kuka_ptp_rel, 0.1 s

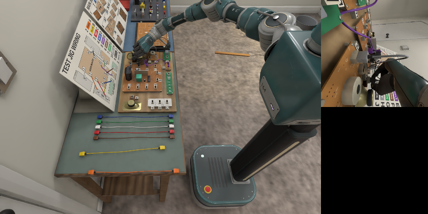R joints 61 68 -102 49 16 61 7, 571 -484 823, 78 8 -62, 12 95 28, 2, tips 9 35 124, 16 59 126, 7 45 63, -10 43 56, -22 42 51. Torso joints 684. Base. Camera 455 369 1550, -3 -57 -82, -100 3 1

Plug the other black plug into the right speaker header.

PTP_REL {A1 -0.12, A2 -0.09, A3 0.03, A4 -0.08, A5 0.08, A6 0.01, A7 -0.08}
GRIP(0.0)
